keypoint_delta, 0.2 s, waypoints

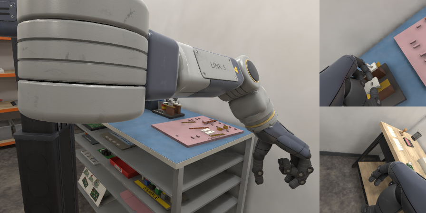R 253 253 412, 1 100 0, 100 -1 -3, 49, tips 15 14 125, 24 79 126, 6 78 125, -10 40 66, -21 40 60. L 90 327 1383, 2 100 0, -77 1 -64, 7, tips 18 -31 106, 18 -62 108, 7 -45 63, -10 -42 56, -22 -42 51. Base. Camera 428, 1 25 97, 100 -4 0

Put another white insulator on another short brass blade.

R500500500496500500505500500t500500500m500499500r500500500l500500499 L500503500505500505494500496t500496498i501506497m500500500r500500500l500500500 B500500500
